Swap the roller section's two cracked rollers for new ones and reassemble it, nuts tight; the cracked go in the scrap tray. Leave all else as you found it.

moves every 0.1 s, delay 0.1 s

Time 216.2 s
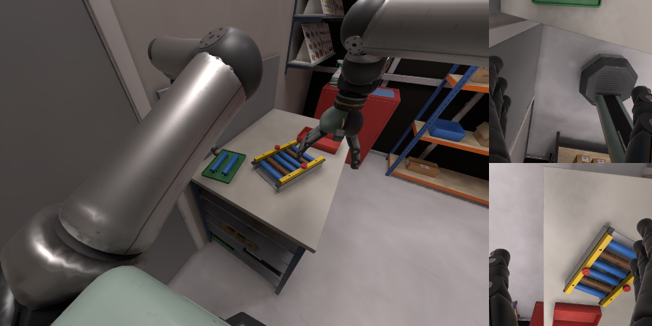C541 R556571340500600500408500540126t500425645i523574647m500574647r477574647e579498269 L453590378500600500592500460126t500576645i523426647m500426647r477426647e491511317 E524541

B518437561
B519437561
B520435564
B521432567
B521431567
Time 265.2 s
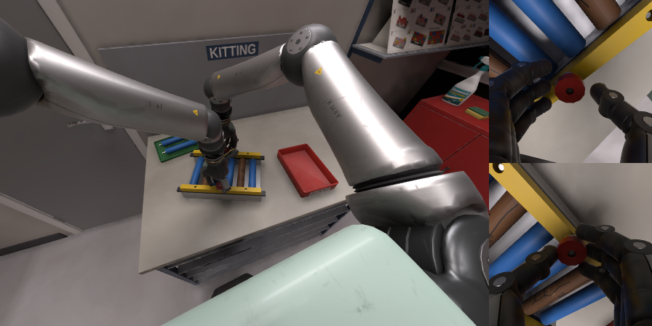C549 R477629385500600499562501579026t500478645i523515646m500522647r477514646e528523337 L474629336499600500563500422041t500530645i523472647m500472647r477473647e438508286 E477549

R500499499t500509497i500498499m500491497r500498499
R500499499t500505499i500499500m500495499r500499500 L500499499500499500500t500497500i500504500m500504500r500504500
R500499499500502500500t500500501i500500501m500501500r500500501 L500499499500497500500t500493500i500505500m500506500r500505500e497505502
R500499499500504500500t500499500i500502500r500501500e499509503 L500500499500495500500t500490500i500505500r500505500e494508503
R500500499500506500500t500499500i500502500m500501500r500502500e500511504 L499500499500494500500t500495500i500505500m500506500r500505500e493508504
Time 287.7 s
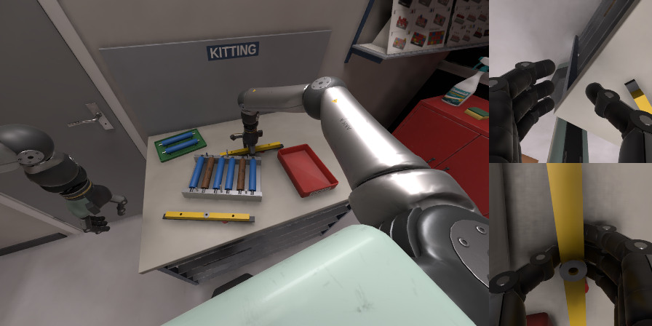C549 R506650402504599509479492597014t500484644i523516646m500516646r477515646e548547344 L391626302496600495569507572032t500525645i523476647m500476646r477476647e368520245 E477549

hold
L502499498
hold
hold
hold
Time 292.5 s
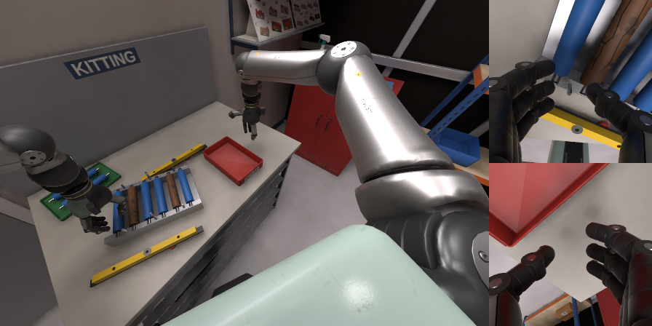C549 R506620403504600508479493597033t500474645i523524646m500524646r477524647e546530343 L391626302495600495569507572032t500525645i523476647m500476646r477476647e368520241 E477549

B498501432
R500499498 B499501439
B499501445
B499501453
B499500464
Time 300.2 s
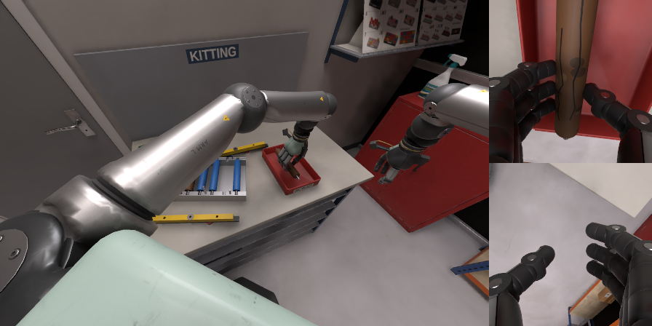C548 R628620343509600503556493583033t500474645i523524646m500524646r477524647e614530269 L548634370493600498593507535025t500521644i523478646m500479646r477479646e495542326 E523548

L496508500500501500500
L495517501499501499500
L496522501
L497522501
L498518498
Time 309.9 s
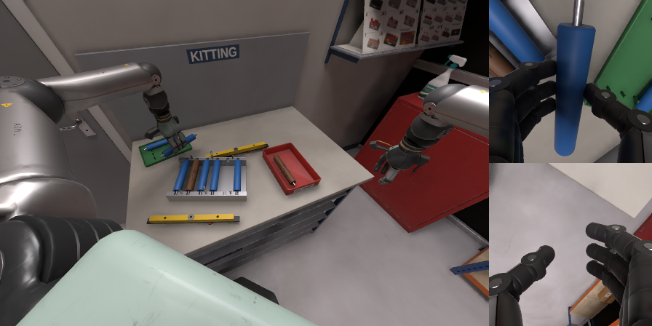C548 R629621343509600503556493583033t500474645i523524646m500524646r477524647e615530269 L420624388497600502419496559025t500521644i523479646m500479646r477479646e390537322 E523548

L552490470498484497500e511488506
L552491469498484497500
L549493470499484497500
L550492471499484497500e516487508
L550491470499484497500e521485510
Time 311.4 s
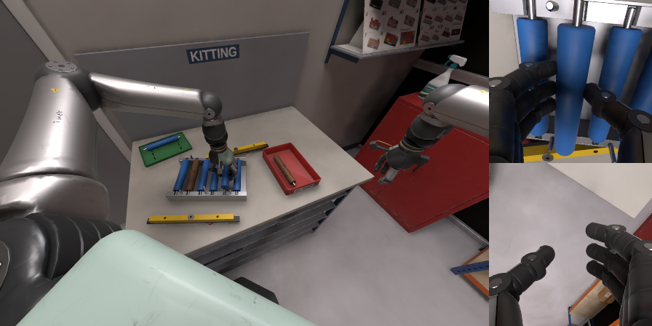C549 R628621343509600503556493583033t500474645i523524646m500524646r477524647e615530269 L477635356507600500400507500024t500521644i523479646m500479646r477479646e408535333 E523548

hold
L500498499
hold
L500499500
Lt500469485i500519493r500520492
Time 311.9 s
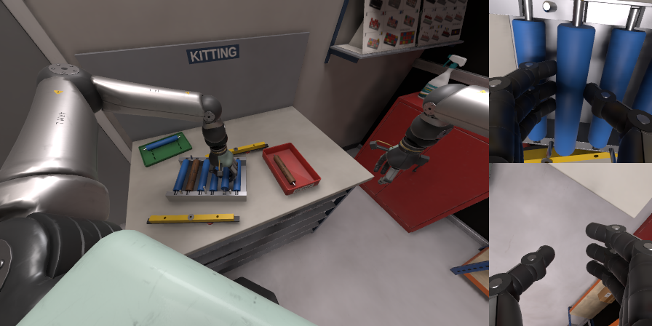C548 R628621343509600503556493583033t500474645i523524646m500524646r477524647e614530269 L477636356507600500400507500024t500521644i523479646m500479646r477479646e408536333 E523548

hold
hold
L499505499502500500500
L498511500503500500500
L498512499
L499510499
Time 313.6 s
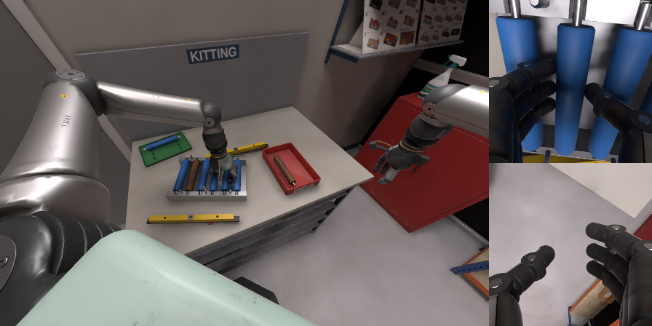C548 R628621343509600503556493583033t500474645i523524646m500524646r477524647e614530269 L477641356507600502400507500029t500523644i523478647m500477646r477477647e408539333 E523548

L500496498
L499490498
L497482499
L492476501t500501501i500499500m500499500r500499500
L482475502
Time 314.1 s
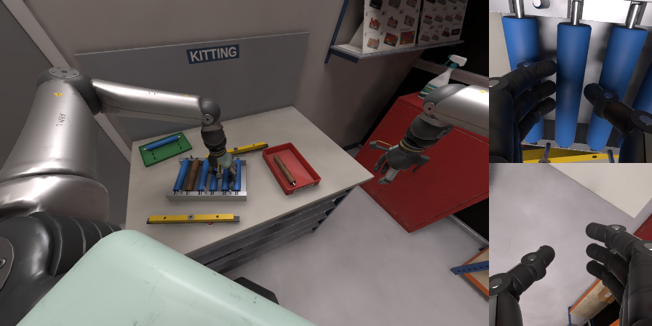C548 R628621343509600503556493583033t500474645i523524646m500524646r477524647e614530269 L476637356507600502400507500029t500523643i523477647m500477646r477477647e406537332 E523548

L465480504499500500500t500502501
L450486506
L443490508499500500500
L443492508
L454495507499500501500
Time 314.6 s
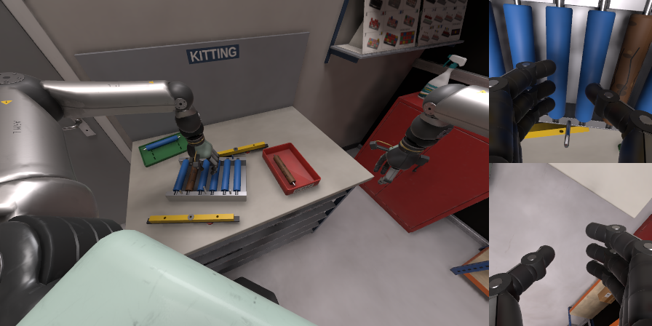C548 R628621343509600503556493583033t500474645i523524646m500524646r477524647e615530269 L455627359507600501400507500031t500525644i523477647m500477646r477476647e389537321 E523548

L466500505499500501500
L482511502e496502496
L495520499
L501514499
L500505498
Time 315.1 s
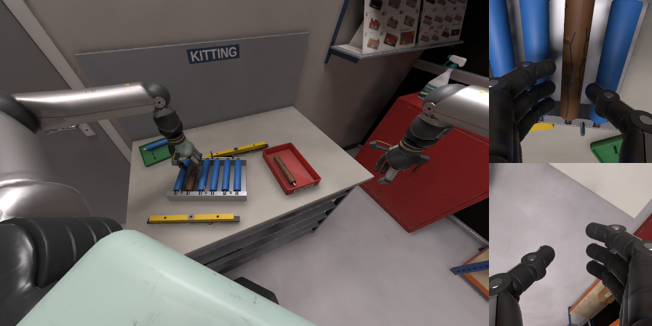C548 R629621343509600503556493583033t500474645i523524646m500524646r477524647e615531270 L440631362507600500400507500031t500525644i523476647m500476646r477476647e382540315 E523548

hold
hold
hold
hold
L501507499
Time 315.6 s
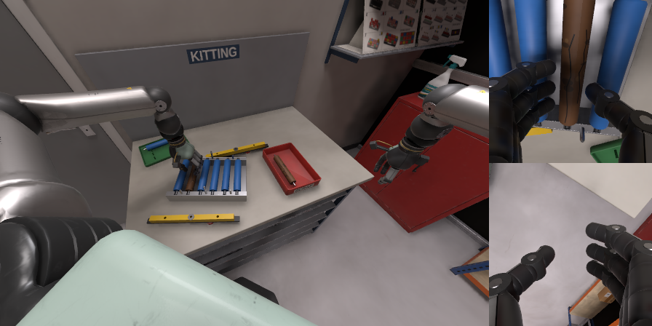C548 R628620343509600503556492583033t500474645i523524646m500524646r477524647e615530269 L440632362507600500400507500031t500525644i523477647m500476646r477476647e382541315 E523548

L500516499
L500519498
L500517499500500499500
L500510498
hold
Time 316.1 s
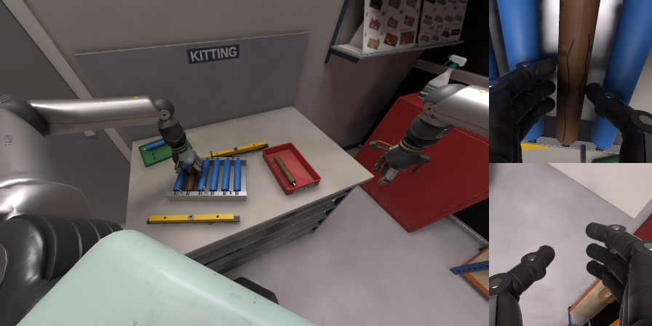C548 R628621343509600503556493583033t500474645i523524646m500524646r477524647e615530269 L440641362508600500400508500031t500525644i523477647m500476646r477477647e383543316 E523548

Lt500501501
Lr500499500
Lt500502501i500502500m500501500r500502500
L499501499i500505500m500504500r500505500
L499502498t500501500
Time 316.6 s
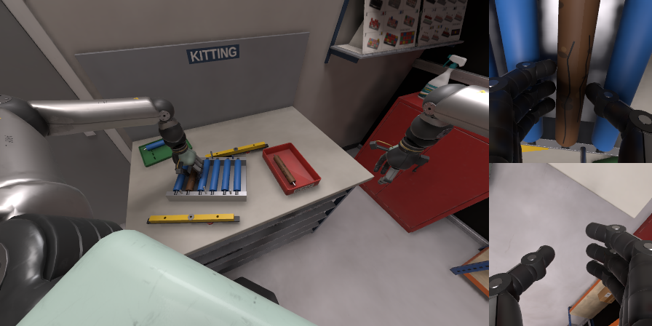C548 R628621343509600503556493583033t500474645i523524646m500524646r477524647e615530269 L440641362508600500400508500030t500525645i523477647m500477646r477477647e383543316 E523548

Li500501500m500504500r500502500
Lt500494498i500503499m500502499r500503499
Lt500480493i500509497m500508497r500509497
L498500499t500469486i500517494m500515495r500516494
L499491499t500467483i500519493m500517494r500519493
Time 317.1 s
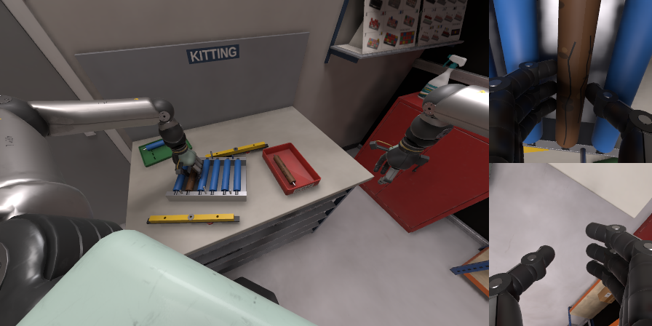C548 R628621343509600503556493583033t500474645i523524646m500524646r477524647e614531269 L439641362508600500400508500026t500523644i523479646m500479646r477479647e382543316 E523548

L500482499m500518494
L500476498i500520493r500520493
L501474498
L501474499t500469484
L502475499
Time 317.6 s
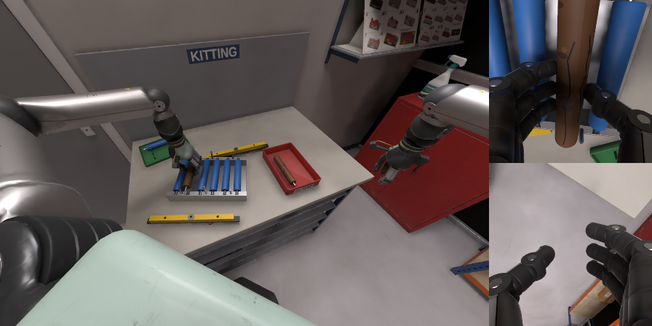C548 R628620343509600503556493583033t500474645i523524646m500524646r477524647e615530269 L439631361508600500400508500025t500522644i523480646m500479646r477480646e381542314 E523548

L505476498e505489503
L510476500
L522480502500498500500
L534485504500496499500
L547493506500496498500
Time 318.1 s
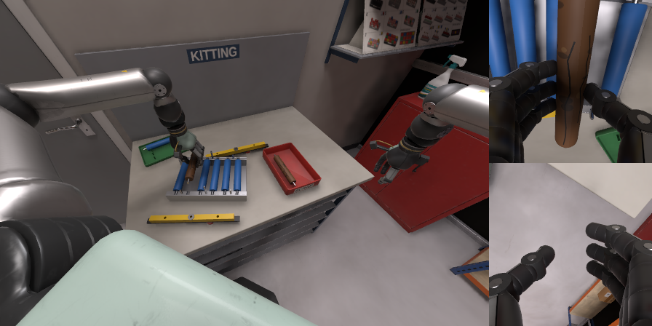C548 R629620343509600503556492583033t500474645i523524646m500524646r477524647e615530270 L446620362508600500400508498025t500522644i523480646m500480646r477480647e384537316 E523548

L556499507500496497500
L560501507500495497500e541490528
L558501507501495497500e543490525
L558501507501495497500
L558502507501495497500
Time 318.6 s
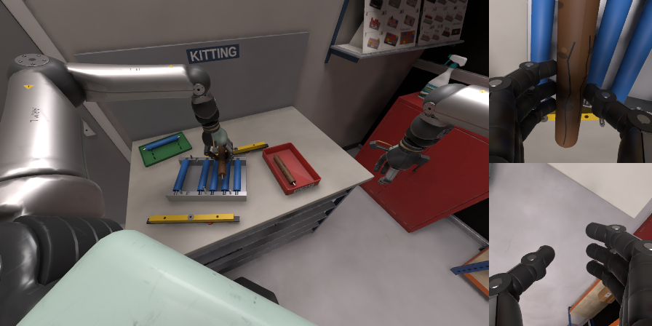C548 R628621343509600503556493583033t500474645i523524646m500524646r477524647e614530269 L476620367512599501401512489025t500522644i523480646m500480646r477480647e403531329 E523548

L560503507501495497500
L559503507501495497500
L557503507501496497500
L557503507501495497500e552503510
L558502507501495497500e555504507
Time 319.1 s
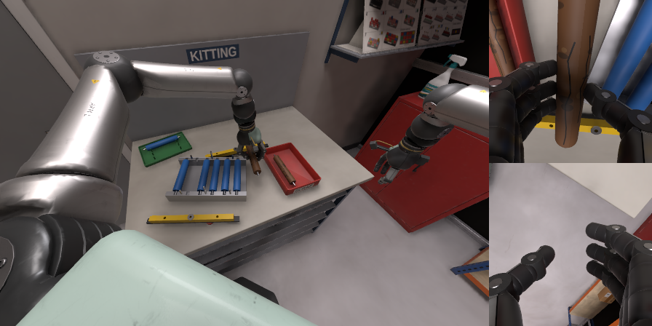C549 R628621343509600503556493583033t500474645i523524646m500524646r477524647e614530269 L509622371517599503404517480025t500522644i523480646m500480646r477480647e428532339 E523548

L558499508501495497500e555504503
L559500507501495497500
L559501506502495497500
L558503505502495497500
L554505506501496498500
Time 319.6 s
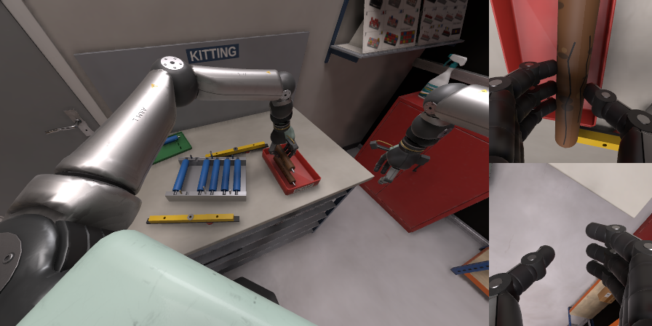C548 R628620343509600503556493583033t500474645i523524646m500524646r477524647e614530269 L542623376521598506407522471024t500522644i523480646m500480646r477480647e458535340 E523548

L544508505501497498500
L531511504502497498500
L514519502
L502523501
L497516500
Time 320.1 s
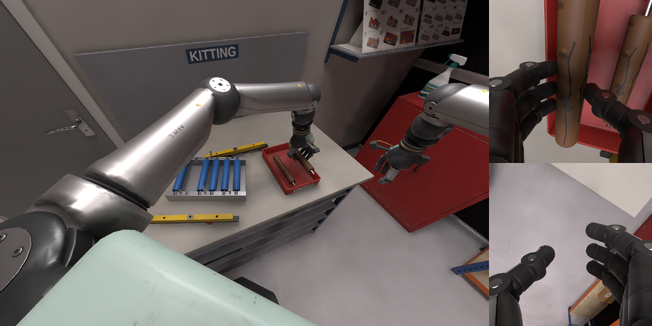C548 R628620343509600503556493583033t500474645i523524646m500524646r477524647e614530269 L560630378523597508409524467024t500522644i523480646m500480646r477480647e481542334 E523548

L498504499
hold
hold
hold
hold
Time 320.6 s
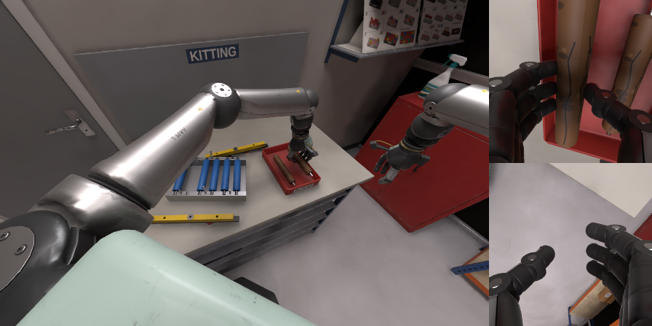C548 R628620343509600503556493583033t500474645i523524646m500524646r477524647e614530269 L560634379523597509409525467024t500522644i523480646m500480646r477480647e481545334 E523548

L497499499
L496499499
hold
hold
hold
L496507501
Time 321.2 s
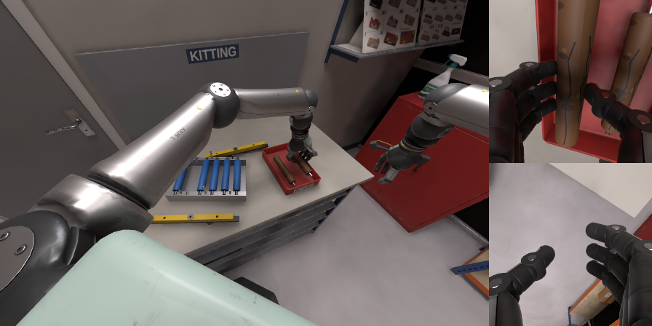C548 R628620343509600503556493583033t500474645i523524646m500524646r477524647e614530269 L560634379523597509409525467024t500522644i523480646m500480646r477480647e481545334 E523548

L495516504
L496521504e509513497
L497521501
L499517499
L499514498
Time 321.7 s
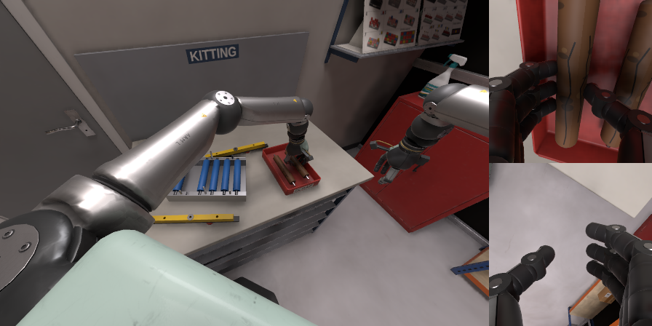C549 R628621343509600503556493583033t500474645i523524646m500524646r477524647e614530269 L559643380523597508409524467024t500522644i523480646m500480646r477480647e482550334 E523548

L499506499
hold
hold
hold
Lt500479492i500513496m500512496r500513496
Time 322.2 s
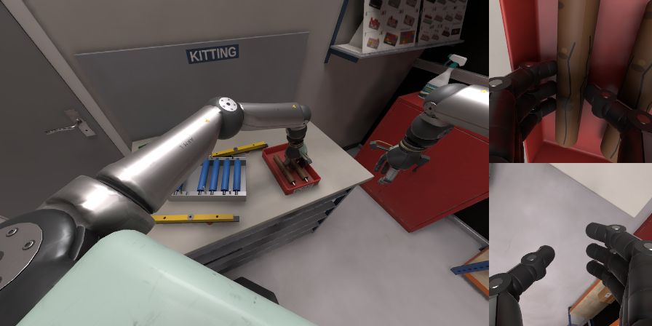C548 R628621343509600503556493583033t500474645i523524646m500524646r477524647e614530269 L559647381523597509409525467024t500522644i523480646m500480646r477480647e483553333 E523548

L498499498t500495498i500503499m500503499r500503499
L498498498t500501500i500499500m500499500r500499500
hold
L498498499t500500499i500499500m500499500r500499500
L498497499t500500499i500499500m500499500r500499500
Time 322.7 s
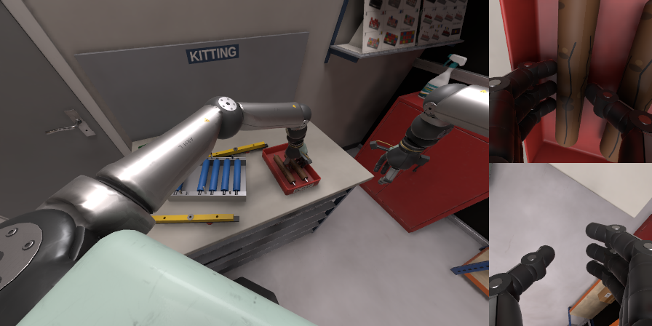C548 R628621343509600503556493583033t500474645i523524646m500524646r477524647e614530269 L559647380523597509409525467028t500524644i523478647m500478646r477478647e483552333 E523548

L498497499t500503500i500496500m500496500r500496500
L498496499t500504500
L497489499i500496500r500496500
L496482500t500502501
L494477501m500499500
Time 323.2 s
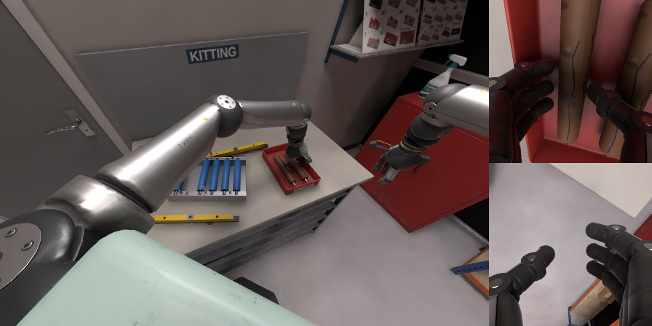C548 R628621343509600503556493583033t500474645i523524646m500524646r477524647e614530269 L559644380523597509409525467035t500527644i523474647m500474646r477474647e482551334 E523548

L488475501500499500500
L476476503500494499500t500501500m500499500
L463481505500488499500t500501500e464486512
L451489508500485499500
L442494510500483500500
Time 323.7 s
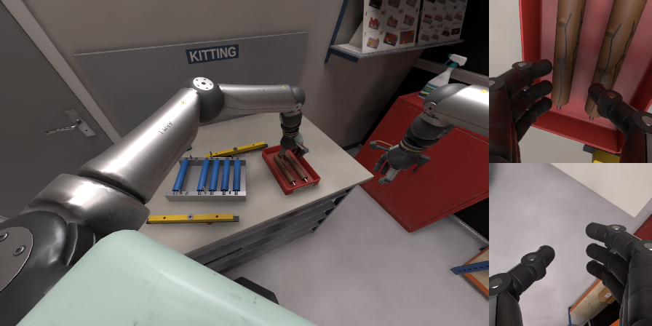C548 R628620343509600503556493583033t500474645i523524646m500524646r477524647e614530269 L549632382523597511413526459037t500528645i523473647m500473646r477473647e469543339 E523548

L440495511500483500500
L440495512500484499500
L440496513500483499500e454499501
L441497511500483500500e459498498
L441496511500483500500e459498495
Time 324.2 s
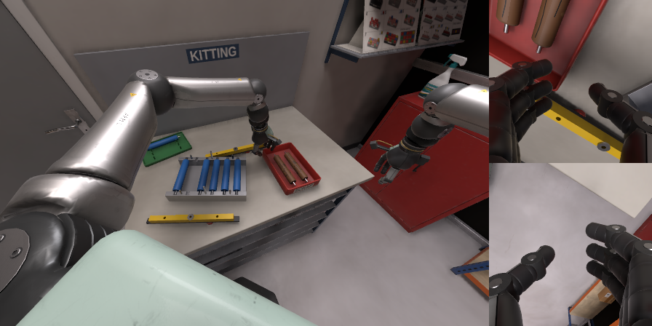C549 R628621343509600503556493583033t500474645i523524646m500524646r477524647e614530269 L517630389520596519431527433038t500529645i523473647m500473646r477473647e440542342 E523548

L442495511500484500500e461500493
L441494512500484500500e462500491
L439495512501483500500e463499489
L439496512501483500500
L442495511500483500500
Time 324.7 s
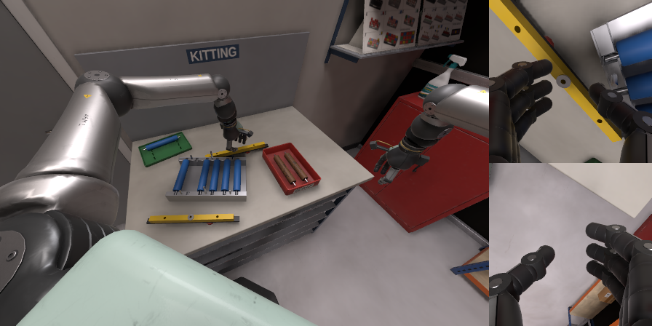C548 R628621343509600503556493583033t500474645i523524646m500524646r477524647e614530269 L485628396513596525455528415038t500529645i523473647m500473646r477473647e416540337 E523548

L443495511500483500500
L444496510501484500500
L442495510501483500500e478500488
L442495510501483500500e480500488
L443494512501483501500e486501491
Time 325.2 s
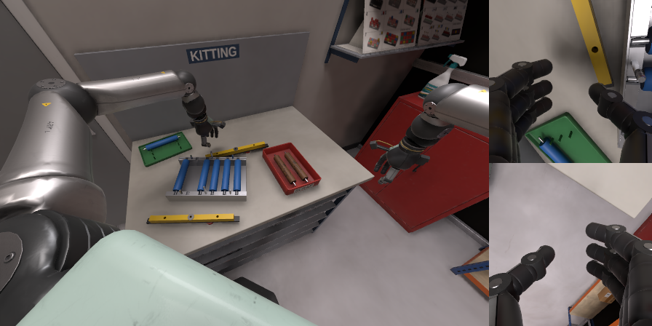C548 R628620343509600503556493583033t500474645i523524646m500524646r477524647e615530269 L452626403505596529485529405038t500529645i523473647m500473646r477473647e399542329 E523548

L442495513501483501500e489502493
L442496514501483500500e491502494
L441497514501483500500e494502496
L443496513501484501500e498500498
L443495511501484501500
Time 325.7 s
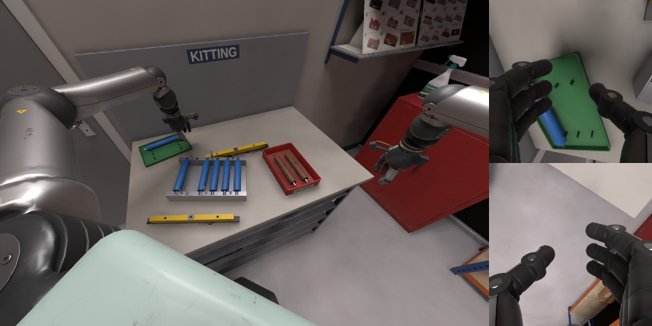C548 R628621343509600503556493583033t500474645i523524646m500524646r477524647e615531269 L420625411496595530516530406038t500529645i523473647m500473646r477473647e391543324 E523548

L443495511501483501500
L444496510501483501500
L446497509501484501500
L450500509501485501500
L464510507501489501500
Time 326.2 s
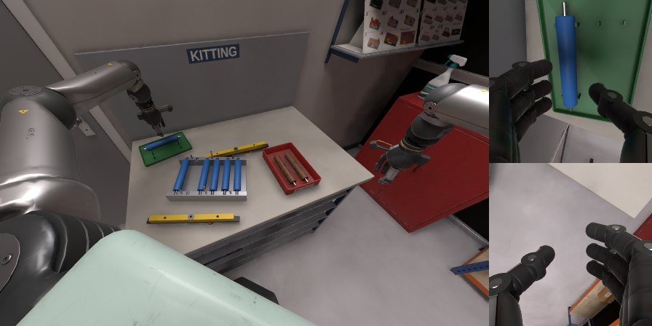C548 R628620343509600503556492583033t500474645i523524646m500524646r477524647e615530269 L388623417486595528544531416038t500529645i523473647m500473646r477473647e393543325 E523548

L481521504501494501500
L492528501501497501500
L499528500
L500516498
L501504498
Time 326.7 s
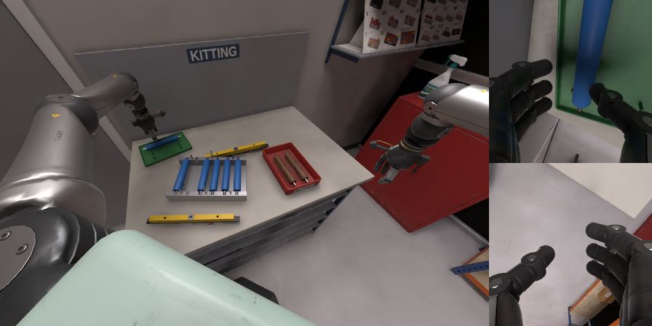C549 R629620343509600503556493583033t500474645i523524646m500524646r477524647e615530269 L377634420482595526554532422038t500529645i523473647m500473646r477473647e398550329 E523548

hold
hold
hold
hold
L502499497
L503498497
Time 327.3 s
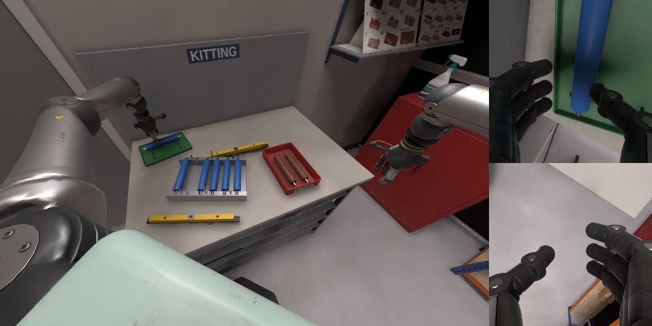C548 R629620343509600503556493583033t500474645i523524646m500524646r477524647e615530269 L377636420482595527554532422038t500529645i523473647m500473646r477473647e398551329 E523548

L503498497
hold
hold
L500498498
L501500498
L505509499
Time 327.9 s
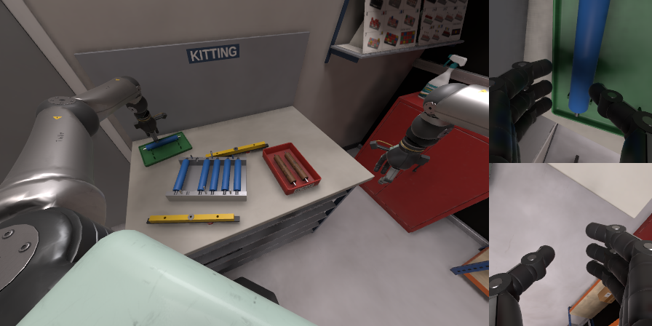C548 R629620343509600503556493583033t500474645i523524646m500524646r477524647e615530269 L377636420482595527554532422038t500529645i523473647m500473646r477473647e398550328 E523548

L508519500500501501500
L506523500e513511508
L503521499e512510508
L502512499e509508505
L501503498
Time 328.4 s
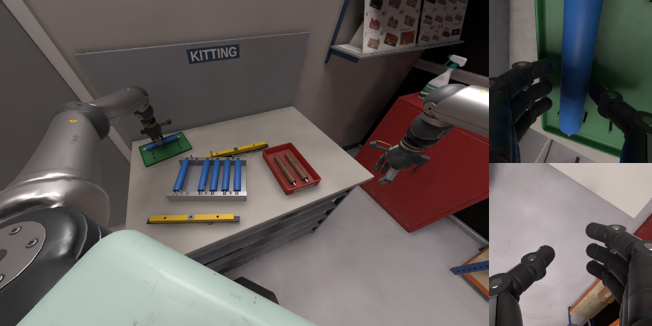C549 R629621343509600503556493583033t500474645i523524646m500524646r477524647e615530269 L380645421481595527553532421038t500529645i523473647m500473646r477473647e401555330 E523548

hold
hold
L501499498t500499500i500502499m500501500r500502499
L501500498t500496500i500506499m500505500r500506499
Lt500492500i500505500m500508500r500505500
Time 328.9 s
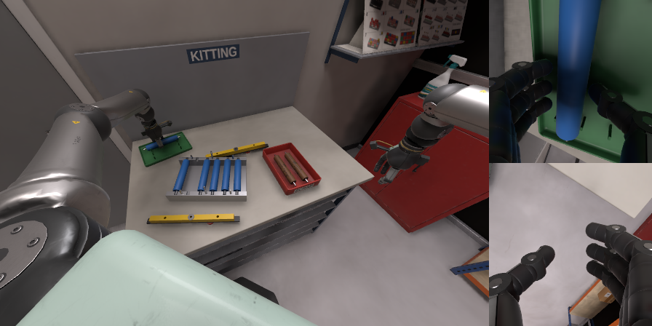C548 R629620343509600503556493583033t500474645i523524646m500524646r477524647e615530269 L380647421481595527553533421038t500528644i523473647m500473646r477473647e401555330 E523548

Lt500494500i500504500m500505500r500504500
Li500504500m500505500r500504500
Lt500502500i500505500m500499500r500505500
Lt500493498i500503499m500504499r500503499
L501497498t500479492i500509497m500511496r500509497
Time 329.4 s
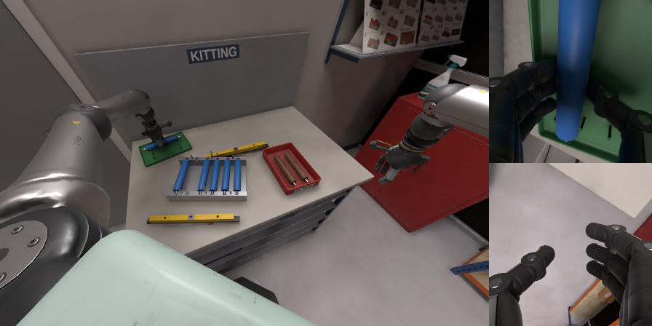C548 R628620343509600503556493583033t500474645i523524646m500524646r477524647e615530269 L380647421481595527553533421030t500525645i523479647m500478647r477479647e401556330 E523548

L501489497t500467484i500515494m500517494r500515494
L501480497t500466482i500517493m500518493r500517493
L502475497t500467483i500518494m500519494r500518494
L504475495m500519493
L508477492499504499500
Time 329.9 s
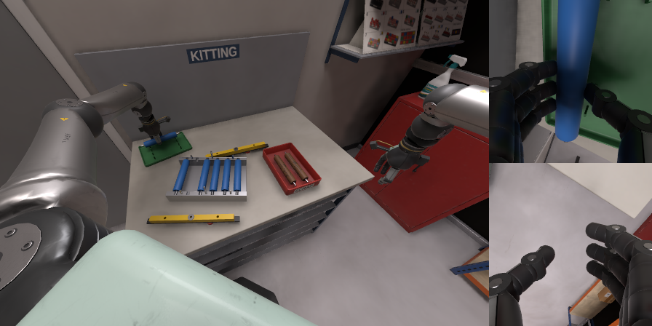C549 R629620343509600503556493583033t500474645i523524646m500524646r477524647e615530269 L380640420482595527553533421025t500522644i523480646m500480646r477480646e399552329 E523548

L511480488499510499500
L518483481498521499500
L526485474496531499500
L533489468495537499500
L537492464495541499500e481494481
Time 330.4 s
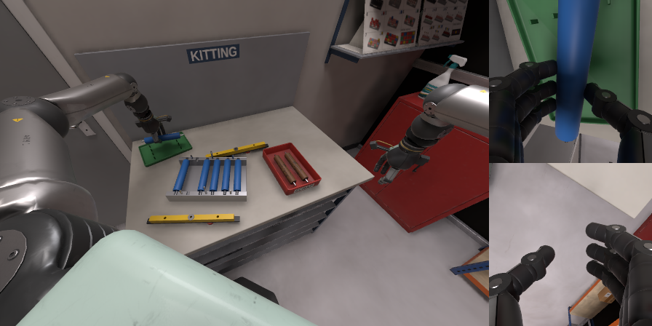C548 R629620343509600503556493583033t500474645i523524646m500524646r477524647e615530269 L390631411493596527520528406025t500522644i523480646m500480646r477480646e388547321 E523548

L539493462495542499500
L540493461495542500500
L541493460494542501500
L541493462494541502500
L542493463495542503500
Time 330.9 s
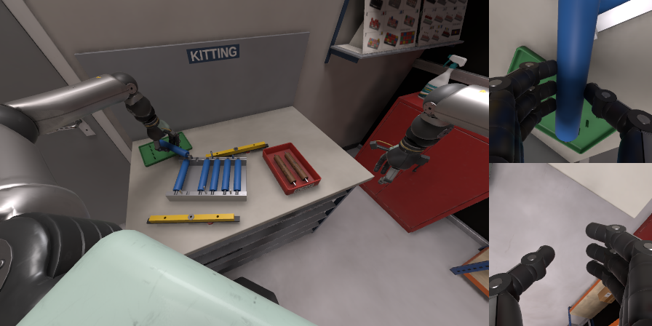C548 R629620343509600503556493583033t500474645i523524646m500524646r477524647e615530269 L412628391510598516447519417025t500522644i523480646m500480646r477480646e379545311 E523548

L542493463496542503500
L542492461496542504500e509491509
L540492462497540504500e510489510
L534495468498535504500e511490511
L527500474498529503500e511491511
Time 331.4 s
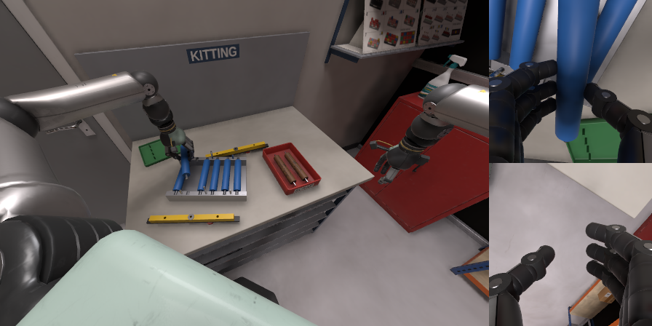C548 R628620343509600503556493583033t500474645i523524646m500524646r477524647e615530269 L434624371509600503403510478025t500522644i523480646m500480646r477480646e380542313 E523548

L517511483499518502500e509495509
L509521492
L504525496500502500500
L501522498
L500512498
